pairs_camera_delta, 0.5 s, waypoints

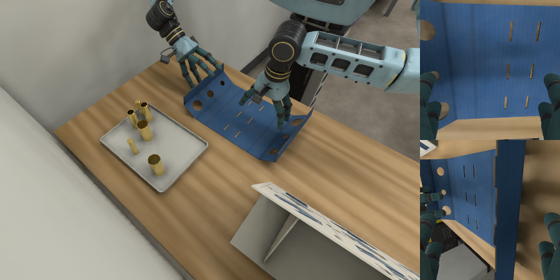R -19 -207 755, 59 76 27, -49 7 87, 112, tips 19 -66 131, 19 66 131, -19 66 131, -19 -66 131. L 157 -88 671, -2 52 85, -77 -55 32, 112, tips 19 66 131, 19 -66 131, -19 -66 131, -19 66 131. Base. Camera 594, -3 -56 -83

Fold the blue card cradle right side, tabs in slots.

R: position x=+7 y=+11 z=+5 rotation rx=-1.5 ry=+1.8 rz=-1.2 thumb thumb_x=+0 thumb_y=+0 thumb_z=+0 index index_x=+0 index_y=+0 index_z=+0 middle middle_x=+0 middle_y=+0 middle_z=+0 ring ring_x=+0 ring_y=+0 ring_z=+0 | L: position x=-4 y=+20 z=+37 rotation rx=-5.3 ry=+5.4 rz=-3.4 thumb thumb_x=+0 thumb_y=+0 thumb_z=+0 index index_x=+0 index_y=-1 index_z=+0 middle middle_x=+0 middle_y=+0 middle_z=+0 ring ring_x=+0 ring_y=-1 ring_z=+0 | base forward=+0 left=+0 turn_left=+0.0
